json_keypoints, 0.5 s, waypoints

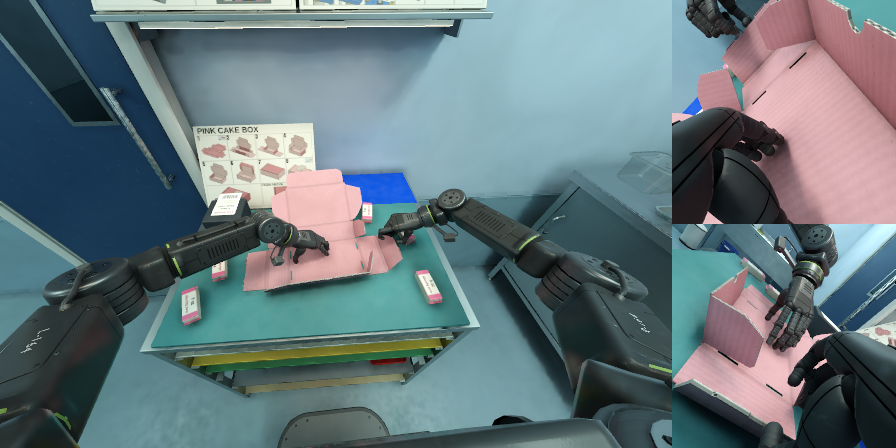R 547 -207 926, 4 33 -94, 7 94 34, 22, tips 15 16 89, 13 65 92, 5 37 63, -8 34 55, -17 33 50. L 541 30 885, 9 0 -100, -24 97 -2, 81, tips 14 8 102, 18 -89 104, 3 -88 106, -10 -90 102, -23 -88 86. Base. Head -5 46. Camera 129 -9 1452, 69 -6 -72, -9 -100 0
{"right": {"points": [542.4, -247.0, 1039.0, 545.2, -226.8, 918.9, 548.4, -187.1, 933.1], "thumb": [15.3, 16.0, 88.7], "index": [13.2, 65.1, 91.5], "middle": [5.2, 36.6, 62.6], "ring": [-8.3, 33.9, 55.0], "little": [-17.4, 33.0, 49.7]}, "left": {"points": [530.5, 30.7, 1004.6, 529.4, 79.3, 883.9, 553.3, -18.3, 886.3], "thumb": [13.7, 8.4, 102.3], "index": [18.1, -88.9, 104.3], "middle": [3.4, -88.2, 105.5], "ring": [-10.4, -90.3, 102.1], "little": [-23.4, -87.9, 85.7]}, "base": [0.0, 0.0, 0.000], "head": [-0.089, 0.804]}

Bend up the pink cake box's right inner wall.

{"right": {"points": [538.8, -190.5, 1034.3, 540.9, -170.0, 914.0, 544.2, -128.9, 929.1], "thumb": [17.6, 13.3, 89.4], "index": [13.1, 65.1, 91.5], "middle": [5.2, 36.6, 62.8], "ring": [-8.4, 34.0, 54.8], "little": [-17.2, 32.9, 49.7]}, "left": {"points": [531.6, 28.7, 991.7, 528.3, 80.9, 872.6, 551.5, -17.0, 871.5], "thumb": [14.2, 6.9, 102.5], "index": [18.1, -89.0, 104.5], "middle": [6.4, -87.7, 106.6], "ring": [-10.4, -90.4, 102.1], "little": [-23.4, -87.7, 86.5]}, "base": [0.0, -0.1, 0.000], "head": [-0.092, 0.803]}
